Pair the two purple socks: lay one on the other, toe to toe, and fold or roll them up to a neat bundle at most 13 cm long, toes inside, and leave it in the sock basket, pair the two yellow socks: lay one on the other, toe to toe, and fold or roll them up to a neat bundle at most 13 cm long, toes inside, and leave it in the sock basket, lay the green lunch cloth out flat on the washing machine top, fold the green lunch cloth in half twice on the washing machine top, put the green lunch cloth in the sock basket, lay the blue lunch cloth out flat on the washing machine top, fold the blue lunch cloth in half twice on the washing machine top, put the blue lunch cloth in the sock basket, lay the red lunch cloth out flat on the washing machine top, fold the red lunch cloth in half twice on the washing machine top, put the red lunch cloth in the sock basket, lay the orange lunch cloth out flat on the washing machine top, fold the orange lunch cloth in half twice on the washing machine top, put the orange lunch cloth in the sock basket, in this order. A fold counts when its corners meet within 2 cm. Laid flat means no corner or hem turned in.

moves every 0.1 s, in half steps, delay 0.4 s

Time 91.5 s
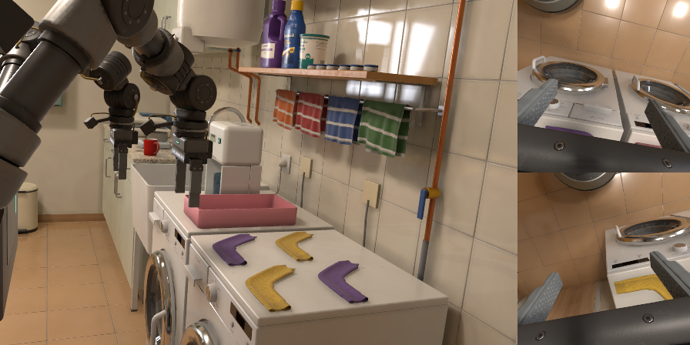C511 R468564504500600500464500593110e444475441 L409574597500600500463500593110e348491593

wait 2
R504500498502506500500
R508500496502516500500
R514500494504526500500
R520500492506536498500
R528500488508546498500
R532500484510556500500
R538500480510566500500
R544504476512574500500
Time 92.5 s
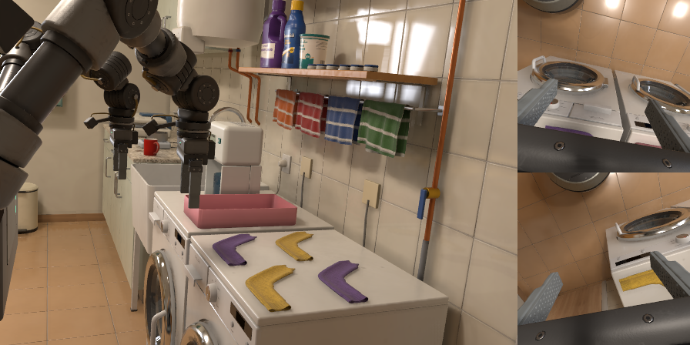C511 R471564503501600503480498598110e447475438 L409574598500600500463500593110e348491594

R548504472512580500500
R552506468514586502500
R554506462514592504500
R558508456516596504500
R558510452516598504500
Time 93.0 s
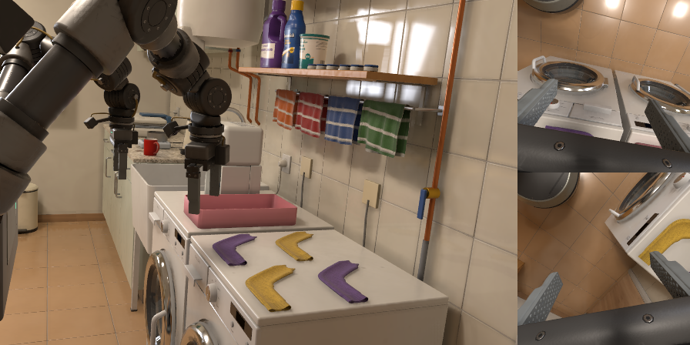C511 R481565498505599511538488592110e456477429 L409574597500600500463500593110e348491594

R558514448516598504500
R558514444518598506500
R556514442518596506500e542528440
R553516438518594506500e540532444
R549518438516590504500e534530448
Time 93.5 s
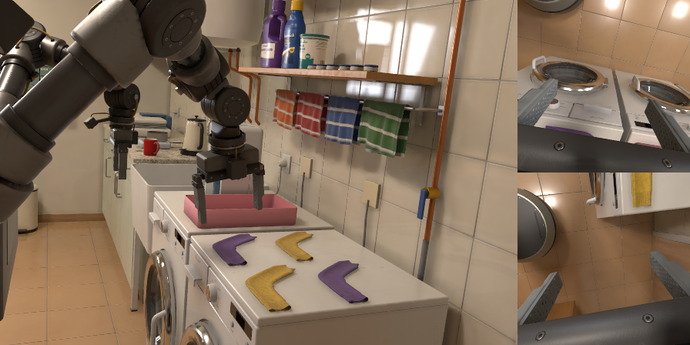C511 R495567487513598517593482531110e467481416 L409574597500600500463500593110e348491594

R547518438516586504500e528530450
R542516440516580502500e524528454
R536514444514572502500e522526456
R532514448514564502500e518524462
R528514454512556502500e516522466
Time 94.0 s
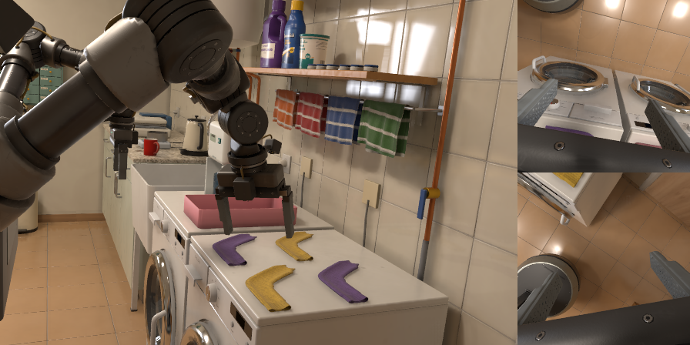C511 R508571472523596517586488451110e476489401 L409574597500600500463500593110e348491594

R522512460510546500500e512520472
R516508468508536500500
R512506476506526500500
R508502486502516500500
R504502494
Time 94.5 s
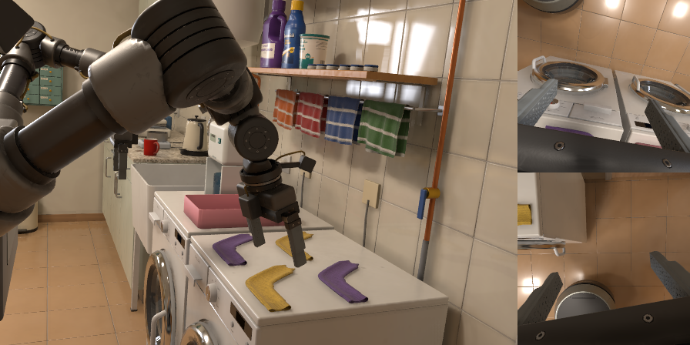C511 R516575459530594514548498413110e481495391 L409574597500600500463500593110e348490594

hold
R498500500500500500500
hold
hold
hold
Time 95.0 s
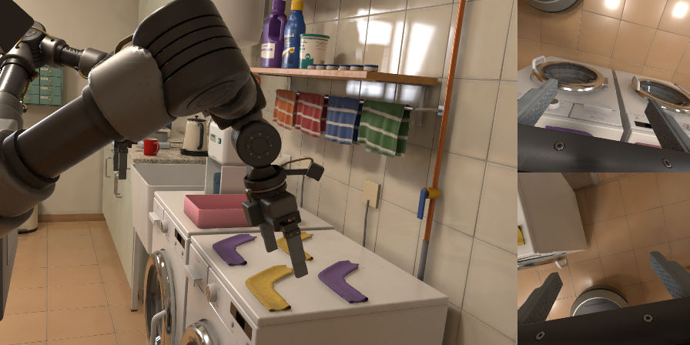C511 R518576456532594512537500407110e481496389 L409574597500600500463500593110e348491594

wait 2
L496500500498502500500
L494502498494506498500
R500500500 L490504498492510496500
L486506498488514494500e470516508
L484508496486518492500e464520508
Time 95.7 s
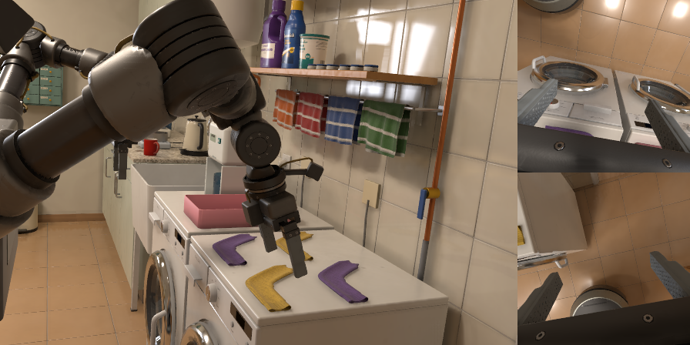C511 R518576456532594512537500407110e481496389 L409574597500600500464500593110e347491594

L482512494484522488500e458528512
L482514490480528486500e454536516
L482516486478532482500e452544518
L484520482476536478500e452554520
L488522478474542474500e452560520
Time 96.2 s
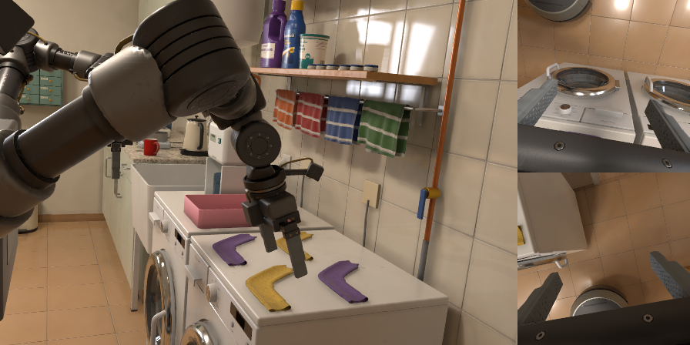C511 R518576456532594512537500407110e481496389 L406576597505599489477512597110e340496596

L494522472474546468500e456568522
L500522466472552462500e460574524
L506520458472556456500
L510520452472560448500
L518516446474562442500e484594526
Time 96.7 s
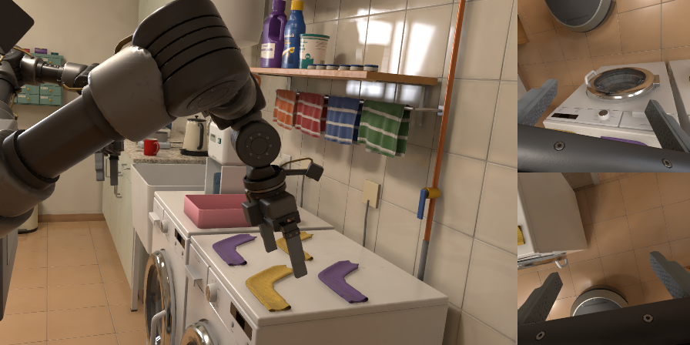C511 R518576456532594512537500407110e481496389 L402580592516593467510532594110e330506600

L524512440473564434500e498598526
L527506434475566428500e510600526
L531500430475566422500e526598524
L535494426477566418500e544596526
L541488424477566412500
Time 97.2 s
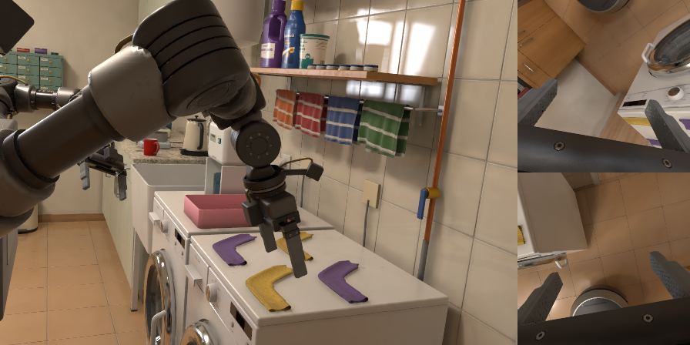C511 R518576456532594512537500407110e481496389 L405585581527571435568534565110e322527606

L547484422479564410500e582580523
L557486424481556414500e598572519
L573488425489548420500e618558515
L587496427499540430500e634542507
L601500427512530442500e644522501
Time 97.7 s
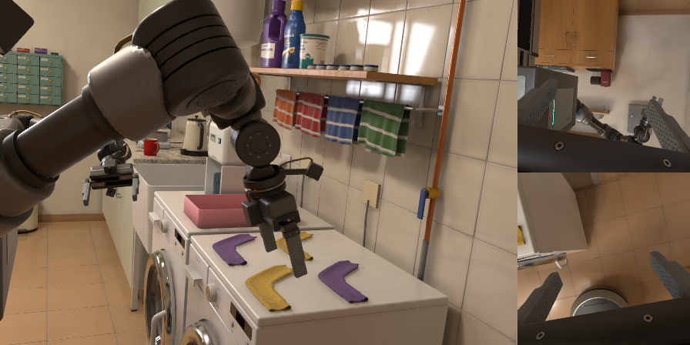C511 R518576456532594512537500407110e481496389 L414584562519537409597478511110e331552613

L613504429522522452500e650502491
L619506431528518456500e650482479
L619506431534516454500e646466471
L619506433538516450500e634448461
L617506437542518446500e626436453
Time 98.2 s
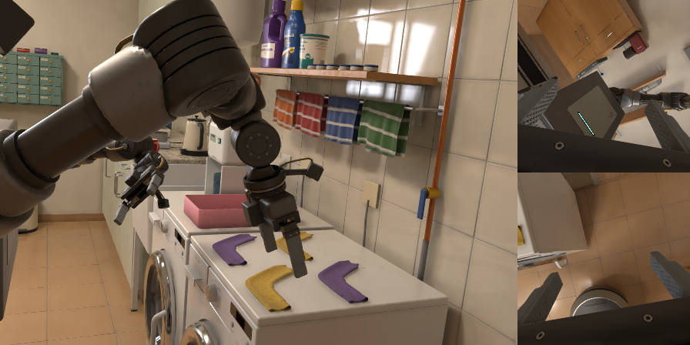C511 R518576456532594512537500407110e481496389 L438583542501531405561424476110e370565615

L614504445544522444500e616426445
L612502451546524440500e601418437
L606498461548524442500e585412435
L600494469548526444500e571414435
L592490479548526448500e559416434
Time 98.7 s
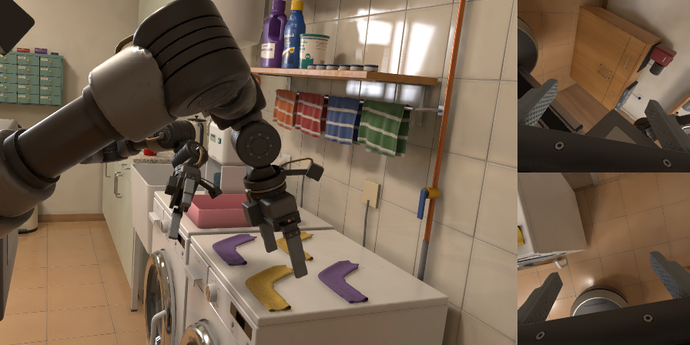C511 R518576456532594512537500407110e481496389 L468584525505559419517420442110e404551604

L586486487546524452500e545422438
L578482495544522456500e536428440
L568478499542520462500e528436444
L558478504538516468500e520444450
L550478506534514472500e514452456
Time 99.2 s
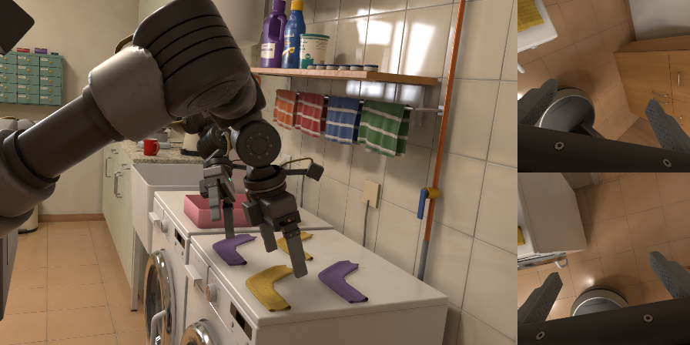C511 R518576456532594512537500407110e481496389 L490583518520580443472449419110e420534591

L540480506528512478500e510462464
L528484504520508484500e506472472
L520488504514504490500
L510494502508502494500
hold
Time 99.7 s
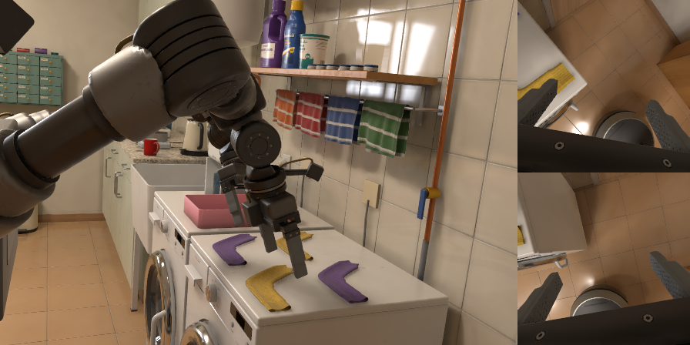C511 R518576456532594512537500407110e481496389 L506578518537587466448489415110e427518577

hold
hold
B500500501
B501500507
B502500517
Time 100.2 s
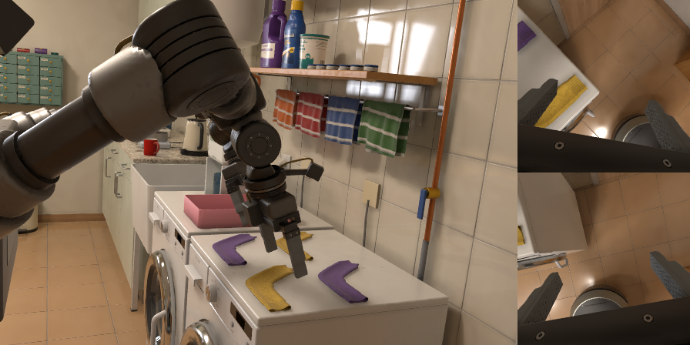C511 R518576456532594512537500407110e481496389 L509575519542587473445500417110e428513572

B504500528
R500500506 L498500506 B505500537
B507500546
L498500504 B508500554
B509500562
B509501568
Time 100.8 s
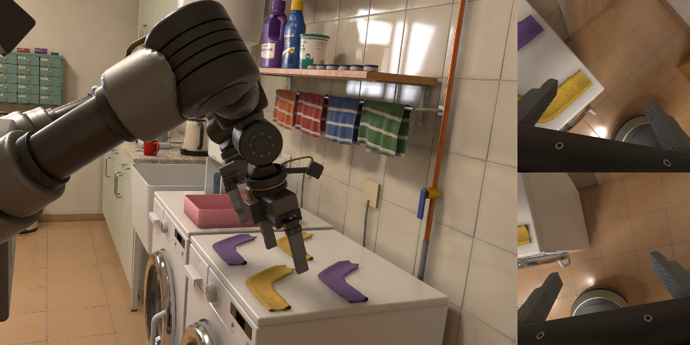C511 R519576465531594514542500409110e487496399 L506575527543587475450500414110e421513577

R498498502 L498498502 B510501573
B511501577
B511501580
R498500502 B512501583
L498500500 B512501582
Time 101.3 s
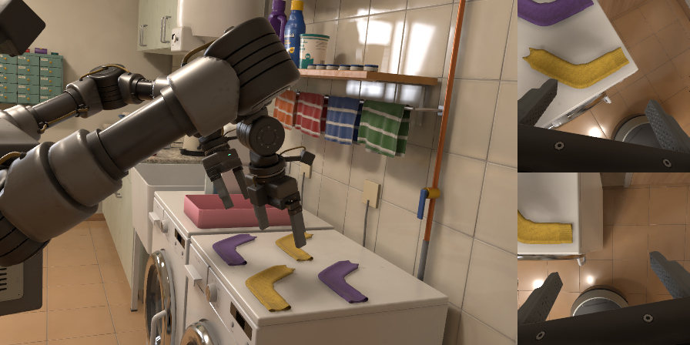C511 R517576501527594521561500421110e501496431 L491575559547587485470500405110e395513589

B512501581
B511501580
B511501577
R500498498 B510501571
B509501567
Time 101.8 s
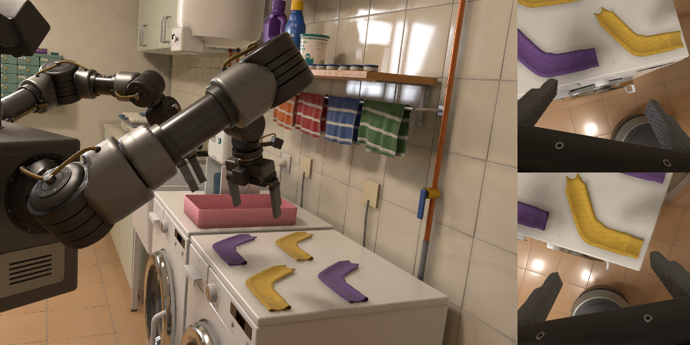C511 R501576547520594528581500442110e507496476 L459575595550587500499500400110e359513595

B508501560
B507501551
R502500496 L502498498 B506501543
B505501534
L504500498 B504500525
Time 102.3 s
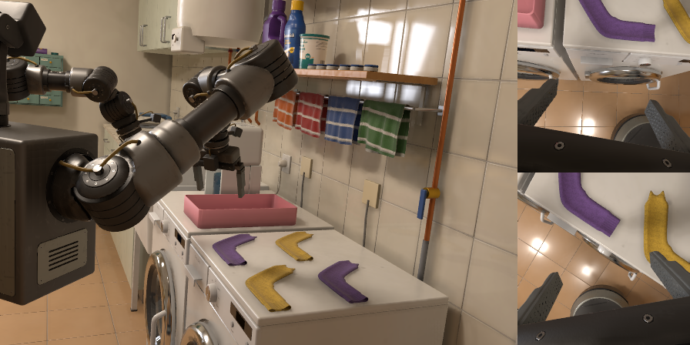C511 R477576583512594532594500466110e502496514 L423575617548587513526500404110e327513591

B502500515
R504500498 L504500498 B502500506
B509500501
B521500499
B534500498
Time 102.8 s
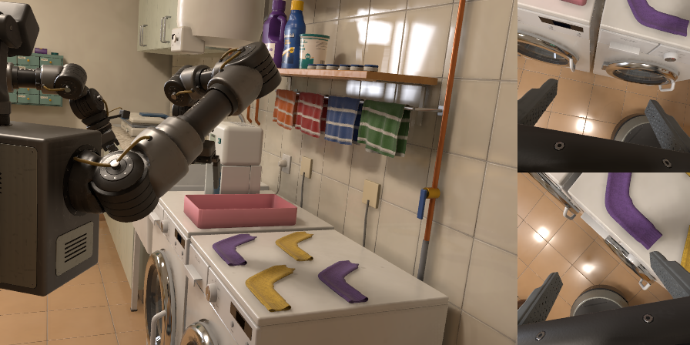C511 R462576597508594533598500478110e497496529 L405575624546587519538500408110e315513587

B544500497
B554500498
B561500498
B563500498
B563500499
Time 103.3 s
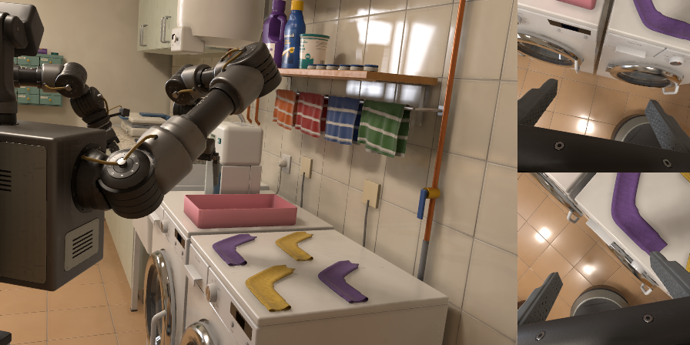C511 R463575607507594534598500479110e499496543 L405575634546587520539501408110e317513599

B561500499
B556500499
B548500499
B536500500
B523500500
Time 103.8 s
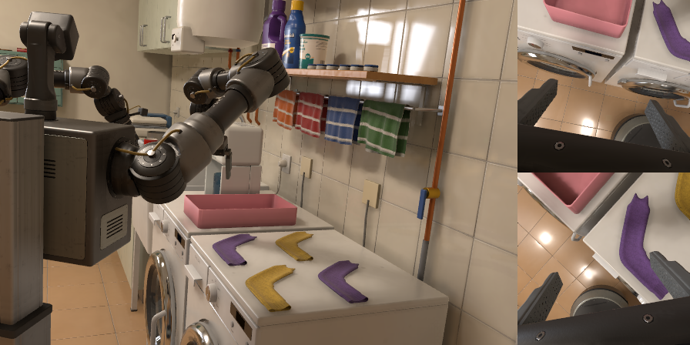C511 R470576639507594533598500479110e506496575 L413575666546587520539500408110e324513631

B511500500
B503500496
B501500489
R500498498 B502500479
L504502502 B504500469
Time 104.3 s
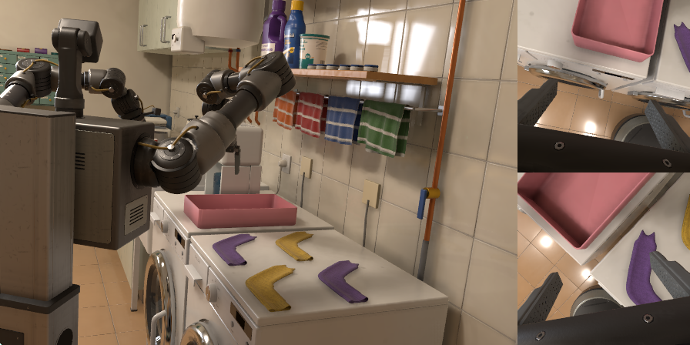C511 R475577659507594533598500479110e510496591 L418576686546587519539500408110e328513648

R504502502 B506500459
R504500498 L504500500 B508500450
B508500442
L502498498 B509499435
R502500498 L502498498 B510499429
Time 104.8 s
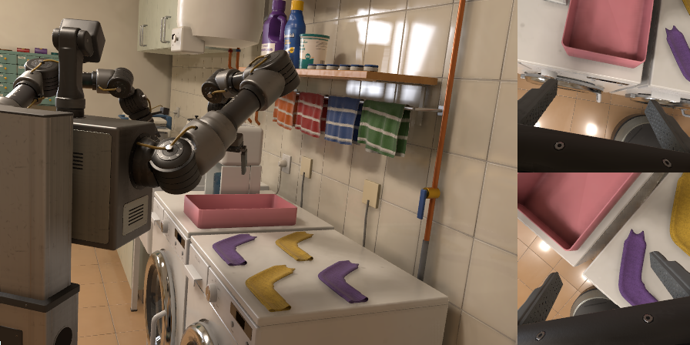C511 R482576654509594533596500473110e513496585 L427575685547587517533500406110e335513653

L502500498500502500500 B511499424
B511499420
R500500498 B511499417
L502498498 B512499417
B512499417
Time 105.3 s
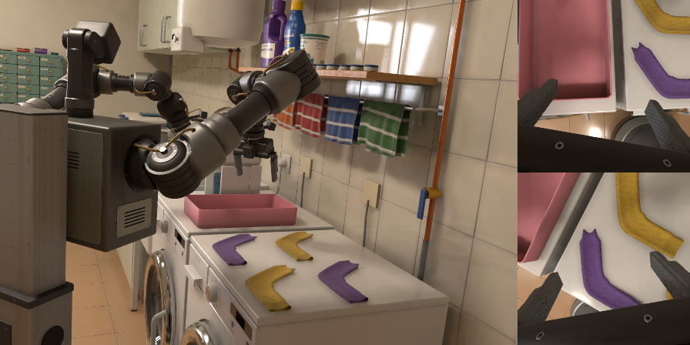C511 R512576632517594529587500450110e526496554 L466575676550587505509500400110e373513668

B512499418
L498500500 B511499421
B511499425
B510499429
R498498500 B509499435
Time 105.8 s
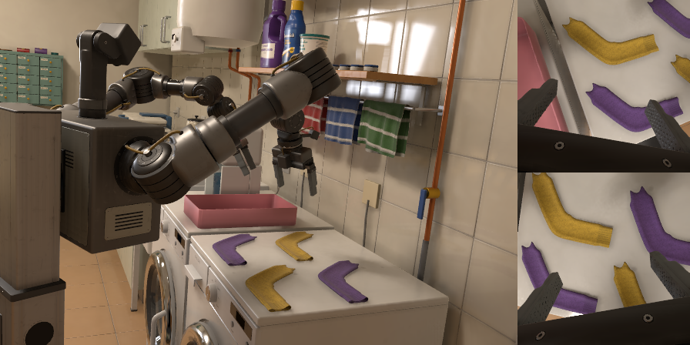C511 R539576597525594523568500426110e529496518 L508575652549587489478500402110e418513673

B508499443
L498500502 B507499451
B506499459
R498498504 B505500468
L498498502 B503500478
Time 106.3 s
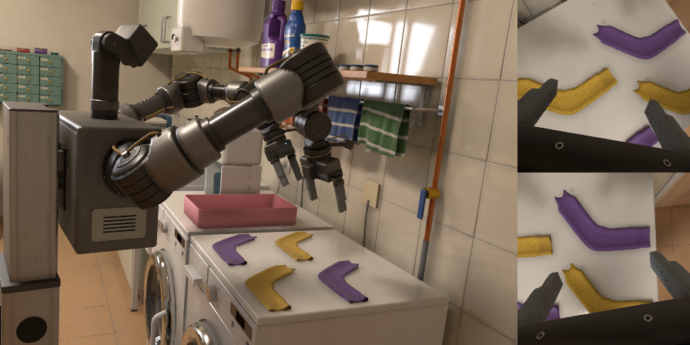C511 R553576561530594516546500411110e523496489 L538575622544587477453500412110e454513666

B501500488
R498500504 L496498504500498500500
hold
hold
hold
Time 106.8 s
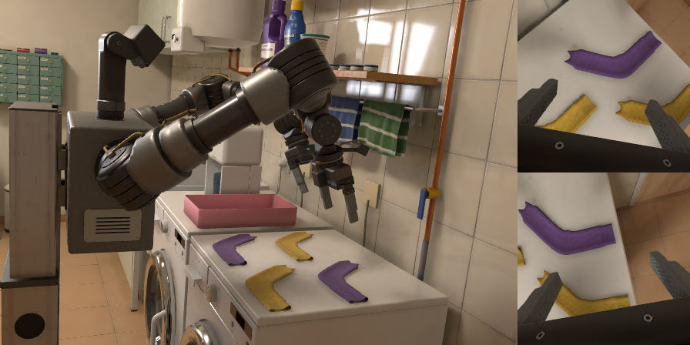C511 R557576543532594512535500406110e518496477 L549575606541587472443500418110e469513661

hold
hold
L500500500
hold
hold
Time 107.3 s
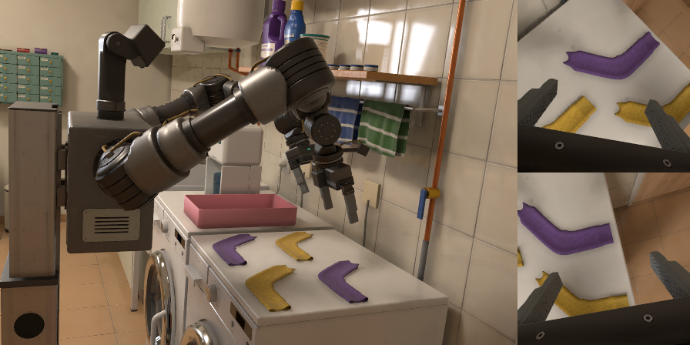C511 R556576543532594512535500406110e518496478 L548575606541587472443500418110e469513661

hold
hold
R500508500e500510500 L500508500e500510500
R500524500e500524500 L500524500e500524500
R500542500e500540500 L500542500e500540500
R500548500e500546500 L500548500e500546500
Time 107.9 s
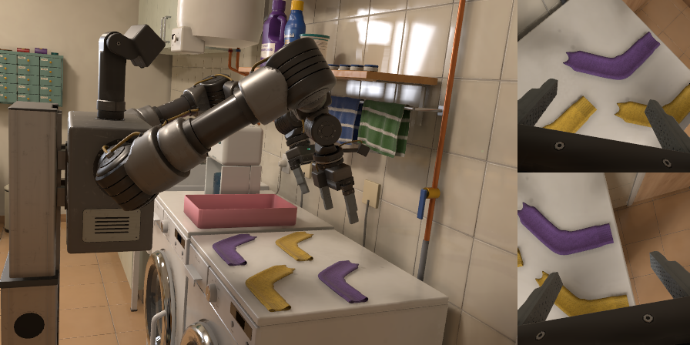C511 R556576543532594512535500406110e518496478 L549575606541587472443500418110e469513661

R500544500e500546500 L500544500e500546500
R500530500e498534500 L500530500e498534500
R498514500
L498502500
hold
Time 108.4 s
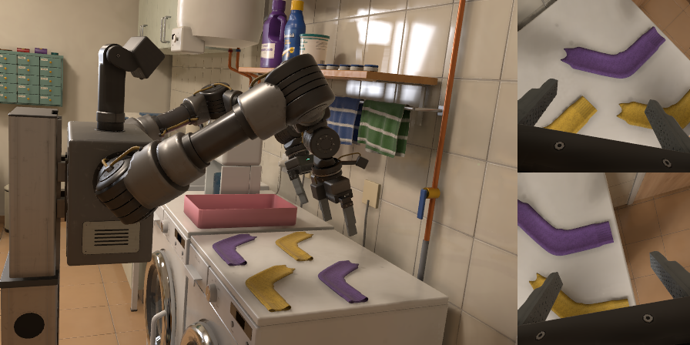C511 R556584543532594512535500406110e518503478 L549584606541587472443500418110e469520661

hold
hold
R504504502500500500492 L504506500500500500492
R506510502500500500484 L510510500500500500484
R510520504 L518520500
R514528506500500500491 L526528500500500500481
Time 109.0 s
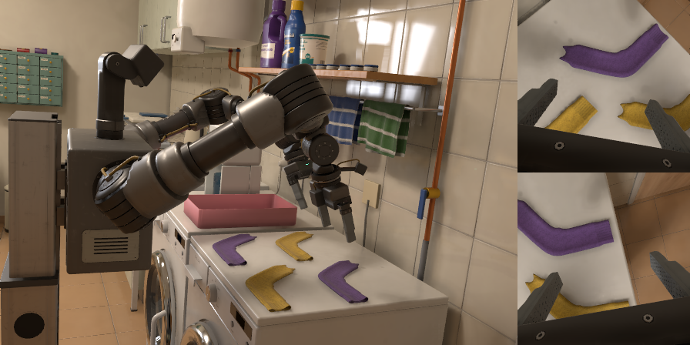C511 R556587543532594512535500406110e518508478 L548586606541587472443500418110e469524661

R518538508 L534538500
R522542510500500500492 L540542500500498500492
R524548512500498500500 L544548500
R526550514500498500492 L548552500500498498491
R528554514 L550556502
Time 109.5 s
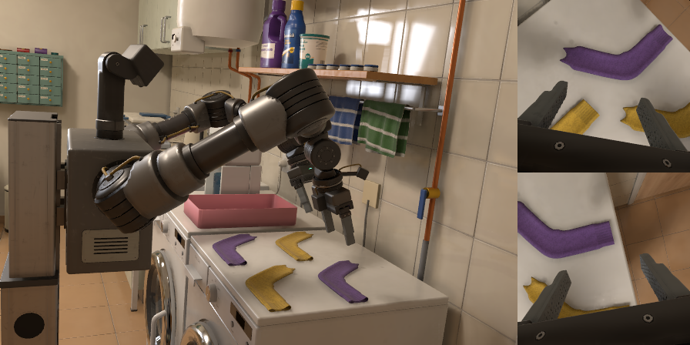C511 R559592544532594512535500406085e521511479 L553591606541587472443500418086e472528659

R530556514500500498492 L552556502500500500492
R528556512 L552556502500500500500
R526554512502500500492 L550552500500500498492
R524548512502498500500e514530520 L544550500500498498500
R524544512500498500491 L542546500500498498492
